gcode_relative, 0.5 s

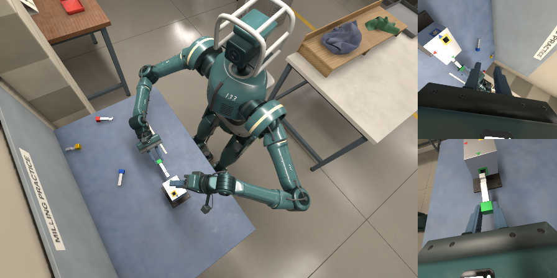R 466 6 81, 4 79 -62, 100 -5 0, 23. L 483 197 267, 58 -59 -55, 45 -33 83, 28. Base. Camera 568 388 1092, -33 -30 -90, -79 61 9

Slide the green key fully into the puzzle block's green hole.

T1 G91 G1 X2.8 Y15.4 Z-8.0 A-0.4 B0.4 C-0.4 S0.5
